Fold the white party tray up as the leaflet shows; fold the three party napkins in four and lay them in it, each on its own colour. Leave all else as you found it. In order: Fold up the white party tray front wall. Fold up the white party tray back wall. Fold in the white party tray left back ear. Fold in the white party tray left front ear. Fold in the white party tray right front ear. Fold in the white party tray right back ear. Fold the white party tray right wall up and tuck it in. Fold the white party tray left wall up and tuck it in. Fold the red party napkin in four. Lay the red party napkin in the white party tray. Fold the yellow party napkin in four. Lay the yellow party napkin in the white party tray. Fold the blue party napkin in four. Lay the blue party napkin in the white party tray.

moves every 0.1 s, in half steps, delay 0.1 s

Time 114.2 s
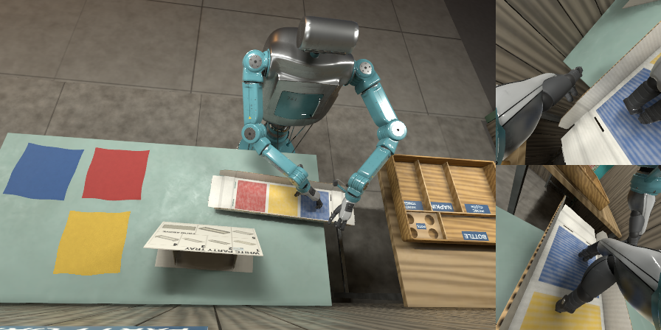C564 R613815355499600494591498458096t516489622i521606624m504606625e539764416 L643803332500600500516500599000t564405580i523420605m504417611e690738412

Rm498494502 L508488496
L504494496
hold
hold
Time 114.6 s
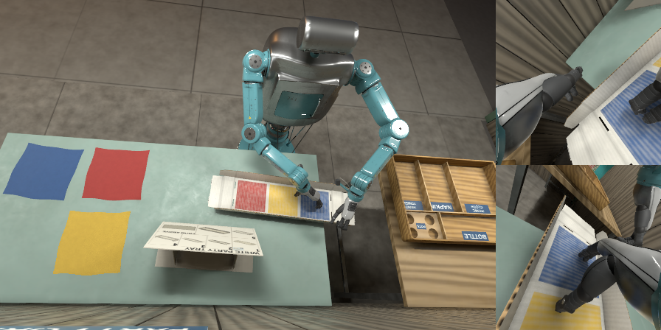C564 R613815355499600494591498458096t516489622i521606624m504606625e539764416 L644800332500600500516500599000t564405580i523420605m504416611e692736412

Rm498494503
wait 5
Rm498494502
hold
hold
hold
Rm498495501
hold
hold
hold
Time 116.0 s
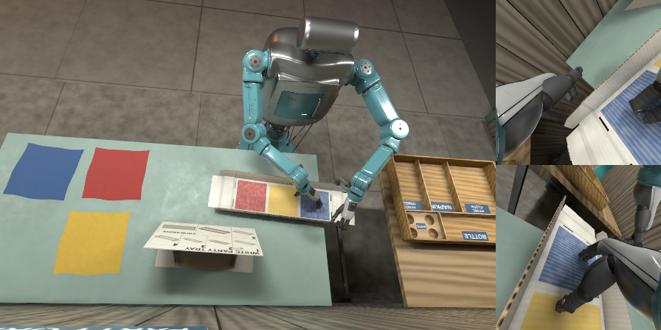C564 R613815355499600494591498458096t516489622i521606624m504606625e539764416 L644800332500600500516500599000t564405580i523420605m504416611e692736412

hold
hold
hold
hold
hold
hold
hold
hold
Rm499495502
Rm499495503
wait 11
Rm498495501
hold
hold
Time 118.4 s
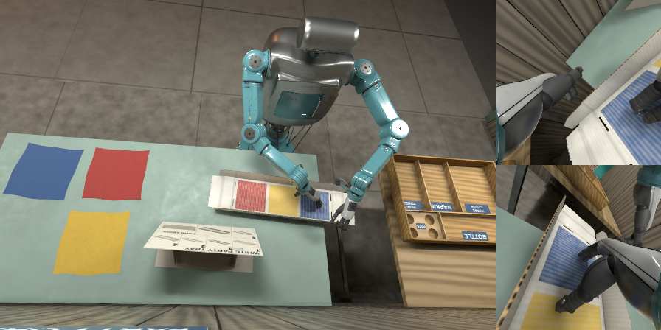C564 R612815355499600493591498458096t516490622i521606624m504606625e539764416 L644800332500600500516500599000t564405580i523420605m504416611e692736412

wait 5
Rm499495502
Rm499495503
hold
hold
hold
hold
